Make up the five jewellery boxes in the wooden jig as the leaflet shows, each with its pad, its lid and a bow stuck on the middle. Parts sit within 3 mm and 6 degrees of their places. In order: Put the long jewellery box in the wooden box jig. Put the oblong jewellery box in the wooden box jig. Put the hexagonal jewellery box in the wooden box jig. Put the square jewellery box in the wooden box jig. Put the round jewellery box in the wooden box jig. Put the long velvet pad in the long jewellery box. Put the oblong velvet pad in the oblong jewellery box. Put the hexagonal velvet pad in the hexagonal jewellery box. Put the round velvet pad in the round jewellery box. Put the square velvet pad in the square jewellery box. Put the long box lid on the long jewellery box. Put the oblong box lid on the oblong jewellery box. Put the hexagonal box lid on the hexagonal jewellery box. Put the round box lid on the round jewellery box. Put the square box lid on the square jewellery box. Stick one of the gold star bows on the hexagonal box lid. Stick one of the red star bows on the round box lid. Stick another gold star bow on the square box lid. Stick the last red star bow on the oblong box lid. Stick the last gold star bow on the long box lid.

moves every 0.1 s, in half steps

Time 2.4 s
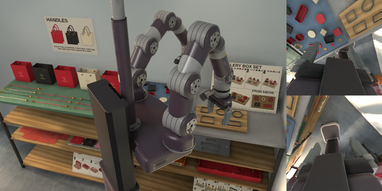C535 R572704486500600500545500411094e542590459 L556717603500600500545500411094e519612567

B499535420
B500534422
B500533424
B499532428
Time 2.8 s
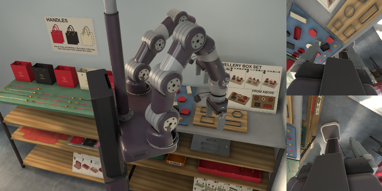C535 R567704480500600500525500403094e530590459 L576717597500600500525500403094e533612570

B499531431
B499529435
B499526439
B499524444
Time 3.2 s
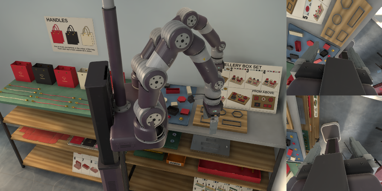C535 R559703474500600500503500400094e520590462 L594717587500600500503500400094e546612570

R499500496 B499522450
B499520455
B499517461
B499514467
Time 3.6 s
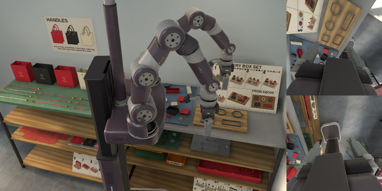C535 R555704472500600500490500401094e514590465 L604718579500600500490500401094e554612568

B499512473
B499509479
B499506486
B500503493
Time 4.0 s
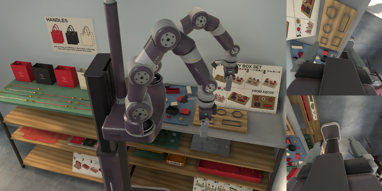C535 R552704471500600500484500401094e511590467 L608717575500600500484500401094e558612567

hold
hold
hold
hold
hold
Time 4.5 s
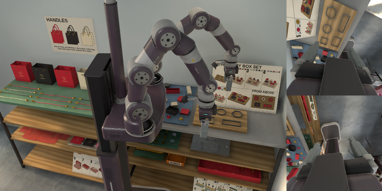C535 R552704471500600500484500401094e511590467 L608717575500600500484500401094e558612567

R497502499 L497502499
R497516499e502518499 L497514499e502518499
R497532499e500534500 L497532499e500536500
R497544499e503544501 L497544499e502546499
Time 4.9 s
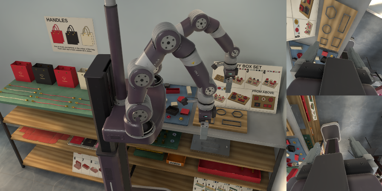C535 R552708471500600500484500401094e511594467 L608722575500600500484500401094e558616567

R498550501e509546501 L498548501e504546501
R498544501e506542500 L498542501e503544501
R497538499e500540500 L497538499e500542500
R497536499e497542499 L497536499e500540500
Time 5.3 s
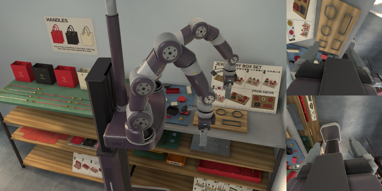C535 R552718471500600500484500401094e512604467 L608732575500600500484500401094e559626567

R497532499e494540500 L497530499e497538499
R497516499e491526499 L497516499e496524499
hold
hold
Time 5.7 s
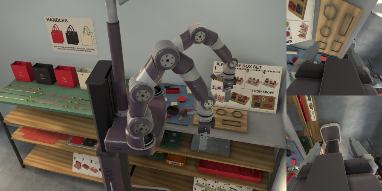C535 R552722471500600500484500401094e511609467 L608736575500600500484500401094e558631567

hold
hold
L495500504500500500460
R497500499 L489504510500500500460
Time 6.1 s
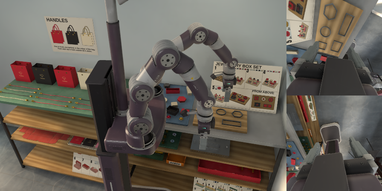C535 R552722471500600500484500401094e511609467 L608736575500600500484500401083e558631567

L480508521500500500465
L470510531
L462514544500498500500
L453518555
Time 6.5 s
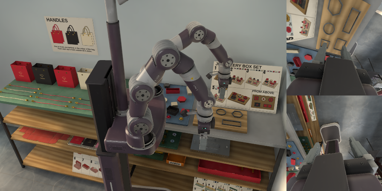C535 R552722471500600500484500401094e511609467 L602739582500600500484500401048e556630571

L444522562500498500500
L440522568502498499500
L439522570502498499500
L441522570
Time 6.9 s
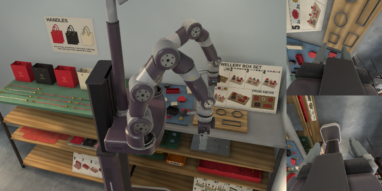C535 R552722471500600500484500401094e511609467 L590744597500600499486499401048e552630581

L441524570501498502500
L442524569503496501500
L442526569
L443524571502498499500
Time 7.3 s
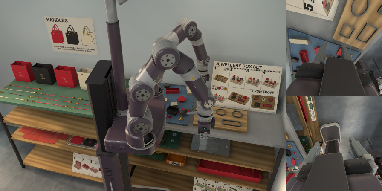C535 R552722471500600500484500401094e511609467 L577750612500600499488499401048e548633592

L441522572
L439524572503498501500
L439524570
L438522568503498501500
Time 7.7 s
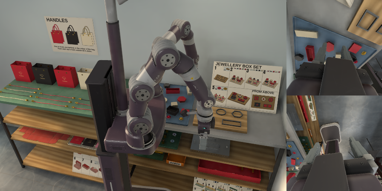C535 R552722471500600500484500401094e511609467 L565756628500600500489500401048e542637604

L438524568
L441526572502496499500
L443530571
L444532567
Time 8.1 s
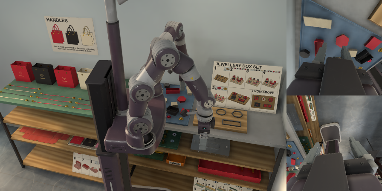C535 R552722471500600500484500401094e511609467 L552762644501600499491499400048e534644615

L446532561503498501500
L452532553
L462526544
L472520536
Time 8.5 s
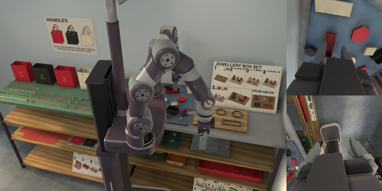C535 R552722471500600500484500401094e511609467 L541770656500600500492500400048e527652623

L483514525
L489508512500498500500
L495502504
L498500501
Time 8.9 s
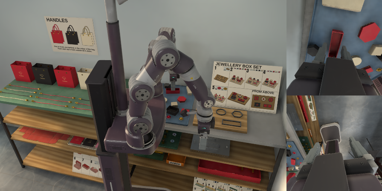C535 R552722471500600500484500401094e511609467 L539772659500600499493499400048e525655625

hold
hold
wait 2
L499496496
hold
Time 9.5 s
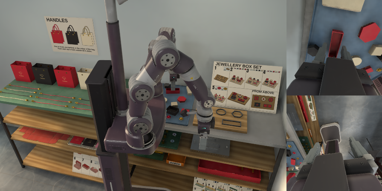C535 R552722471500600500484500401094e511609467 L539772659500600500493500400048e525655625

hold
hold
L499504496
L498512494
L496516495
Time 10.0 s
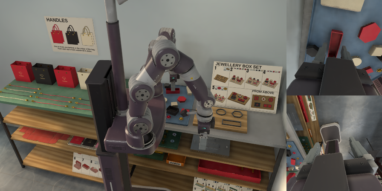C535 R552722471500600500484500401094e511609467 L539773659500600500493500400048e525656626

L497518497503502501500
L499518498
L499514498500500500500
L497506499
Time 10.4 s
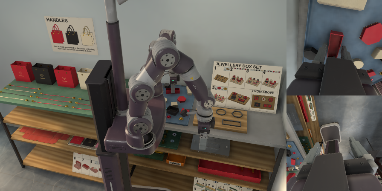C535 R552722471500600500484500401094e511609467 L539777658500600500492500400048e526659626

hold
L499498498
L499498498
L499498498500500500496
hold
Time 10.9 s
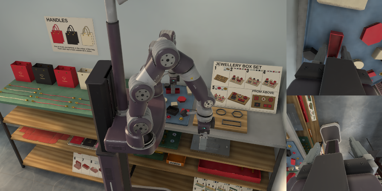C535 R552722471500600500484500401094e511609467 L539778658500600500492500400044e526660626

L499498498500500500496
hold
L497498499502500499496
hold
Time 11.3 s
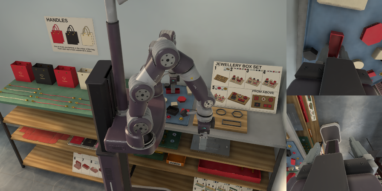C535 R552722471500600500484500401094e511609467 L539778658500600500492500400036e526660626

L499498498500500500496
hold
L499498498500500500496
hold
L499498498500500500496
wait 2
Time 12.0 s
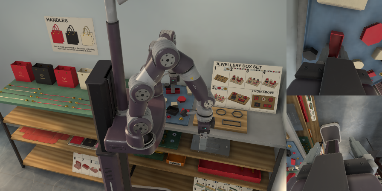C535 R552722471500600500484500401094e511609467 L539778658500600500492500400033e526660626

L498490501
L498480501
L497466499
L500452494
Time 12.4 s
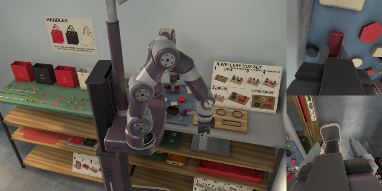C535 R552722471500600500484500401094e511609467 L539773658500600501492501400033e526656625

L510442480
L522444464500502500500
L538464442498504501500
L549486423498506501500
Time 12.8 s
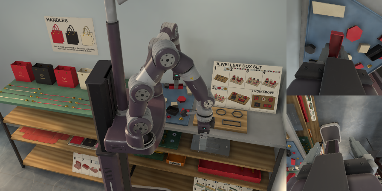C535 R552722471500600500484500401094e511609467 L545763649499600501490501400033e528646619

L556496419498506501500
L560496420497506499500
L560498418499506498500
L557500416499504498500
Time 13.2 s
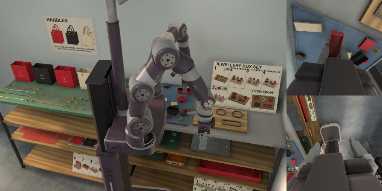C535 R552722471500600500484500401094e511609467 L558763631499600501486501401033e539642609

L555500415497504499500
L553498418497506499500
L553498416499506498500
L555500415499506498500
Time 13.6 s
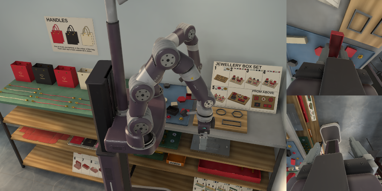C535 R552722471500600500484500401094e511609467 L569763616499600501483501402033e548641598

L558498414497506499500
L561496415498506501500
L562498419
L561500422499504498500
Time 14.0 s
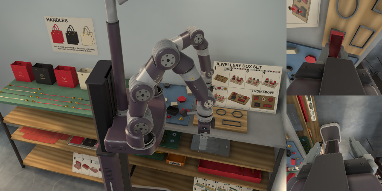C535 R552722471500600500484500401094e511609467 L584763596499600501479501402033e557642585

L562500425499506498500
L565498427497506499500
L569498427497506499500
L571498427499506498500
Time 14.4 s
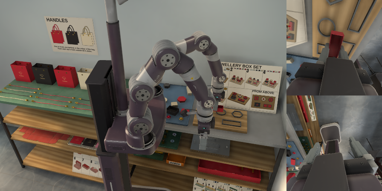C535 R552722471500600500484500401094e511609467 L599763580499600501474501403033e564645573

L570500425499506498500
L568502425497506499500
L564506431497504499500
L557510442499504498500
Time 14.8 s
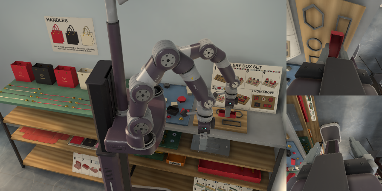C535 R552722471500600500484500401094e511609467 L613764565499600501471500404033e570651563

L541520457
L525530473
L511528488
L503518497
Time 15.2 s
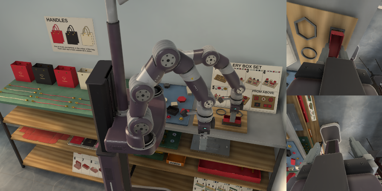C535 R552722471500600500484500401094e511609467 L618770560499600501470500405033e573659559

L499508498
L497502499
hold
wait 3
L498498501
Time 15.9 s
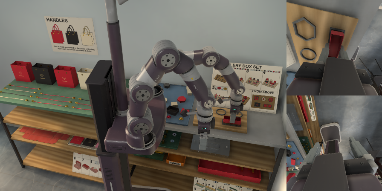C535 R552722471500600500484500401094e511609467 L618771560499600501470500405033e574660559

L496498501
hold
hold
hold
L499500498
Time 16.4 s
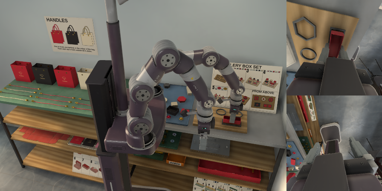C535 R552722471500600500484500401094e511609467 L618771560499600501470500405033e573660559

L499502498499502498500
L497504499
L497504499
L497506499
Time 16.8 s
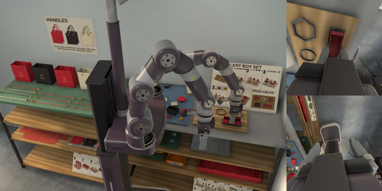C535 R552722471500600500484500401094e511609467 L618772560500600500469500405033e574661559

L497506499
L497504499
L498502501
L498502501
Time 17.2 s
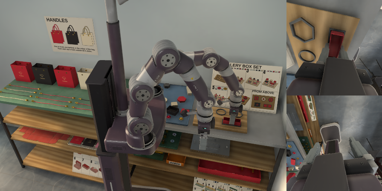C535 R552722471500600500484500401094e511609467 L618774560500600500469500405033e574662559

hold
hold
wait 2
L499500498
L499502498
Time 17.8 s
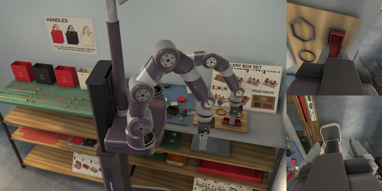C535 R552722471500600500484500401094e511609467 L618774560500600501469501405033e574663559

L499504498
hold
hold
L497500499
L497498499
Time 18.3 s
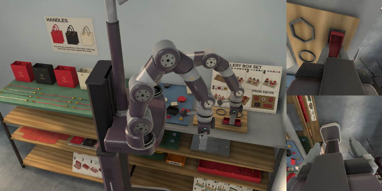C535 R552722471500600500484500401094e511609467 L618774560500600501469501405033e574663559

L497496499
L497494499
L497494499
hold
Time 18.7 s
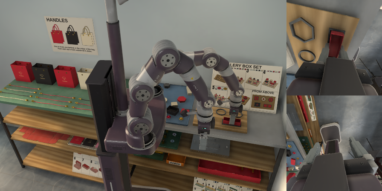C535 R552722471500600500484500401094e511609467 L618773560500600500469500405033e574662559

hold
hold
hold
L497500499
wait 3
L498500501500500500530
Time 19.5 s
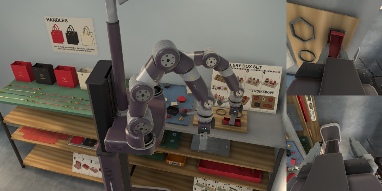C535 R552722471500600500484500401094e511609467 L618774560500600500469500405033e574662559

hold
hold
L497496499
hold
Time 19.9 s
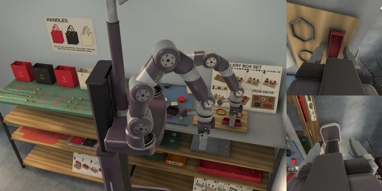C535 R552722471500600500484500401094e511609467 L618774560500600500469500405063e574662559

hold
L497496499
L498488501
L498478501
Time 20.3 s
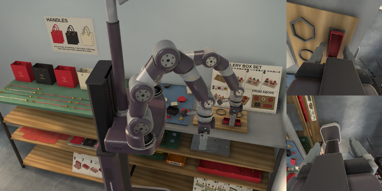C535 R552722471500600500484500401094e511609467 L618772560500600500469500405063e574661559

L494466502
L477464507500502500500
L450474520500506500500
L428486532500508500500
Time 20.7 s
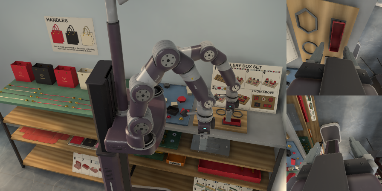C535 R552722471500600500484500401094e511609467 L611766563501600500466501406063e571653560

L418494539499508503500
L415498542499508503500
L413498543500508500500
Re500500500 L410500542501508502500e481472533
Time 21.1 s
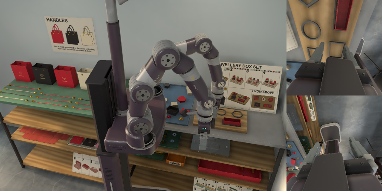C535 R552722471500600500484500401094e511609467 L595766571501600499461500408063e565645567

L410500540501508502500
L412500539501508502500
L414500538501508502500
L413498536501508502500
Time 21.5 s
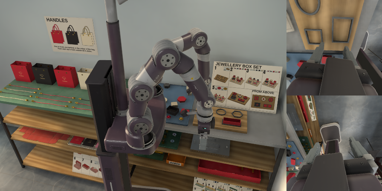C535 R552722471500600500484500401094e511609467 L573766581500600499455499411063e560641575

L411498537500508500500
Re500502500 L409500538500508500500e477492554
Re500504500 L409500538500508500500e478496562
L412500539500508500500
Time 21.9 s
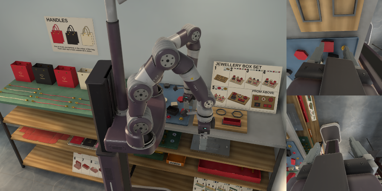C535 R552722471500600500484500401094e511609467 L554766589500600499449500414063e554639587

L411500543501508502500
L414500540501508502500
L421504534503508501500
L436510529503506501500
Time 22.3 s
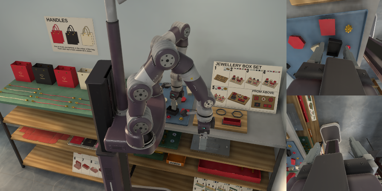C535 R552722471500600500484500401094e511609467 L536767598500600499444499417063e542640601

L452518522501504502500
L473520513
L489518506503502501500
L498510501
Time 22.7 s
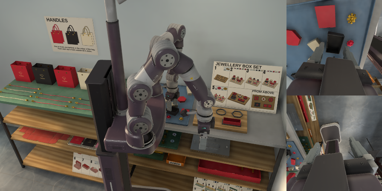C535 R552722471500600500484500401094e511609467 L531771600500600499442499418063e537645608

hold
L499500498
hold
hold
L499504498
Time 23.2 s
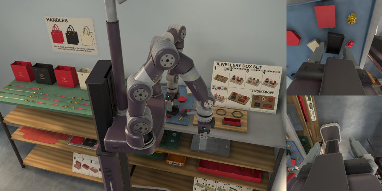C535 R552722471500600500484500401094e511609467 L531772600500600500442500418063e538645608

L499512498
L502518499
L501518497
L499518498
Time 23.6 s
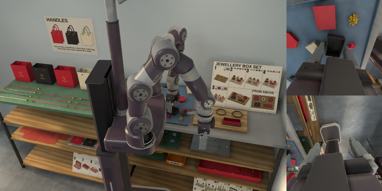C535 R552722471500600500484500401094e511609467 L532775600500600500442499418063e539649609

L499514498
L499508496
hold
hold
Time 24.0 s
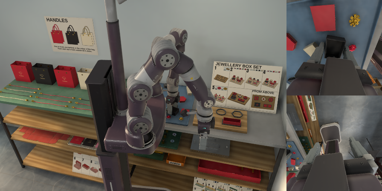C535 R552722471500600500484500401094e511609467 L532778600500600500442499418063e540652610

hold
L498498501502498499496
hold
L499498498500500500496
L499498498499500498496
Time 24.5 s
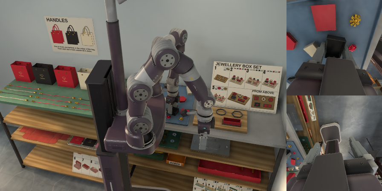C535 R552722471500600500484500401094e511609467 L532778600500600500443500418057e540652610

L499498498499500498496
L497498499500500500496
L497498499500500500496
L499498498
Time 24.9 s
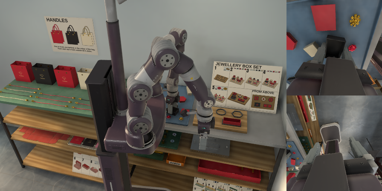C535 R552722471500600500484500401094e511609467 L532778600500600500443500418052e540652610

L499498498500500500496
hold
L499498498500500500505
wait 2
L497498499
L497496499
L497490499
